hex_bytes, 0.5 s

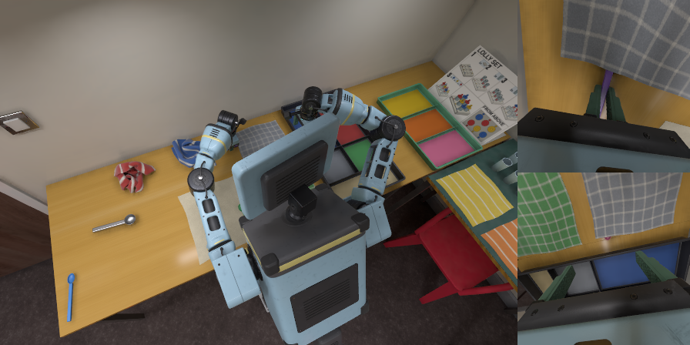R 230 953 701, 0 100 0, -41 0 91, 110. L -95 1111 720, 0 100 -1, 48 0 -88, 11. Base. Camera 1943, 4 89 46, 100 -4 0

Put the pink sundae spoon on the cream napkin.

80080080080080080000065C81173A82E686801EC0800800800
